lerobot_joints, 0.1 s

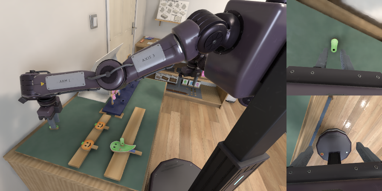R joints 0 1 -32 114 1 -114 31, 374 -36 930, 0 0 -100, 0 -100 0, 110. L joints 12 56 39 26 -68 -57 81, 285 735 838, 0 0 -100, 97 -24 0, 30. Torso joints 813. Base. Camera -296 553 1383, 75 -33 -57, -33 -94 11
{"right_j1.pos": -0.3, "right_j2.pos": 0.6, "right_j3.pos": -32.1, "right_j4.pos": 114.3, "right_j5.pos": 0.9, "right_j6.pos": -113.6, "right_j7.pos": 31.2, "right_grip.pos": 100, "left_j1.pos": 12.2, "left_j2.pos": 56.0, "left_j3.pos": 38.9, "left_j4.pos": 26.0, "left_j5.pos": -68.2, "left_j6.pos": -57.4, "left_j7.pos": 80.8, "left_grip.pos": 28, "t1.pos": 812.6, "forward.pos": 0.0, "left.pos": 0.0, "turn_left.pos": 0.0}

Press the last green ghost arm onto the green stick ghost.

{"right_j1.pos": -0.3, "right_j2.pos": 0.6, "right_j3.pos": -32.1, "right_j4.pos": 114.2, "right_j5.pos": 0.9, "right_j6.pos": -113.6, "right_j7.pos": 31.2, "right_grip.pos": 100, "left_j1.pos": 12.4, "left_j2.pos": 55.8, "left_j3.pos": 38.6, "left_j4.pos": 25.6, "left_j5.pos": -67.6, "left_j6.pos": -57.2, "left_j7.pos": 80.2, "left_grip.pos": 28, "t1.pos": 812.6, "forward.pos": 0.1, "left.pos": 0.1, "turn_left.pos": 0.0}
